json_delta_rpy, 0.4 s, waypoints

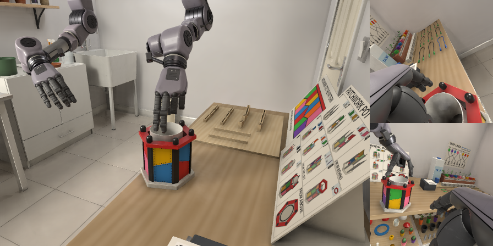R 349 12 183, -16 43 -89, 63 73 24, 96, tips 15 -12 123, 26 105 124, 5 106 125, -16 106 122, -40 102 103. L 350 355 179, 1 -1 -100, -96 -28 -1, 96, tips 15 13 123, 26 -105 124, 5 -107 125, -11 -40 66, -27 -37 59. Base. Camera 891 637 426, -85 -35 -39, -39 92 2

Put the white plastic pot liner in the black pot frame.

{"right": {"position": {"x": -0.1, "y": -0.1, "z": -0.1}, "thumb": {"thumb_x": -0.1, "thumb_y": 0.1, "thumb_z": 0.0}, "index": {"index_x": 0.0, "index_y": -0.1, "index_z": 0.0}, "middle": {"middle_x": 0.0, "middle_y": -0.1, "middle_z": 0.0}, "ring": {"ring_x": 0.0, "ring_y": -0.1, "ring_z": 0.0}}, "left": {"position": {"x": -2.6, "y": 7.9, "z": 31.4}, "rotation": {"roll": 0.0, "pitch": 0.1, "yaw": 0.0}, "thumb": {"thumb_x": 0.1, "thumb_y": 0.3, "thumb_z": 0.3}, "index": {"index_x": -0.4, "index_y": 0.2, "index_z": 0.2}, "middle": {"middle_x": 0.0, "middle_y": -0.6, "middle_z": -0.1}, "ring": {"ring_x": -0.2, "ring_y": -0.6, "ring_z": -0.5}, "little": {"little_x": -0.2, "little_y": 0.1, "little_z": 0.1}}, "base": {"forward": -0.2, "left": 0.1, "turn_left": 0.0}}
